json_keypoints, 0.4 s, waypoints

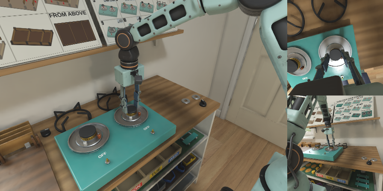R 569 118 891, 7 0 -100, 0 -100 0, 48. Base. Camera 101 426 1291, 66 -53 -53, -64 -77 -2
{"arm": {"points": [561.1, 117.7, 1010.5, 569.1, 151.4, 890.7, 569.4, 83.8, 890.8]}, "base": [0.0, 0.0, 0.000]}

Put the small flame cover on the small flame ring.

{"arm": {"points": [559.8, 117.6, 1007.8, 569.1, 158.4, 888.1, 569.3, 76.6, 888.2]}, "base": [0.0, 0.2, 0.000]}
